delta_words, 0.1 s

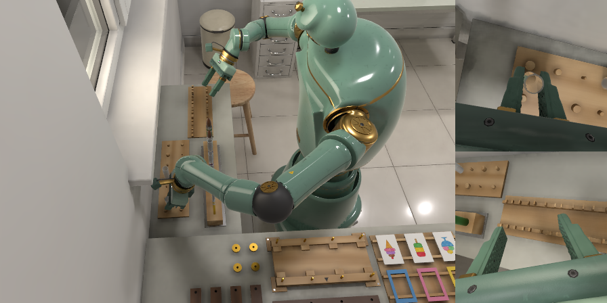R -70 933 969, -54 75 -39, -41 17 90, 66. L -189 1008 523, -42 91 -3, -7 0 100, 18. Base. Camera 1809, 0 81 58, 100 0 0

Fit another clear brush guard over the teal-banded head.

R right 0 tipaway 0 L right 30 up 30 away 16 tipaway 0 close 18 B500500500
